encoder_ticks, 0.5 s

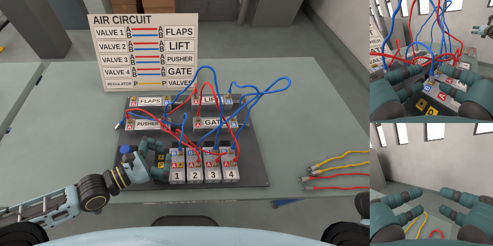R joints -43 5 40 129 126 35 -9, 277 -620 999, 48 -87 0, -87 -48 0, 26, tips 18 -21 109, 19 21 109, -19 21 109, -19 -21 109. L joints -13 62 -46 131 45 12 73, 330 44 936, 55 -83 -8, -84 -55 0, 27, tips 19 21 109, 19 -21 109, -19 -21 109, -19 22 109. Torso joints 724. Base. Head 0 57. Camera 120 0 1411, 54 0 -84, 0 -100 0
1562,2109,2501,3511,3482,2447,1951,26,18,-21,109,19,21,109,-19,21,109,-19,-21,109,1899,2753,1530,3540,2560,2184,2876,27,19,21,109,19,-21,109,-19,-21,109,-19,22,109,724,0,0,2048,2048,2698

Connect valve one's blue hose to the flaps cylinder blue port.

1562,2109,2501,3511,3483,2447,1950,26,18,-21,109,19,22,109,-19,22,109,-19,-21,109,2129,2752,1641,3645,2820,1495,2997,27,19,21,109,19,-22,109,-19,-21,109,-19,22,109,724,0,0,2048,2047,2697
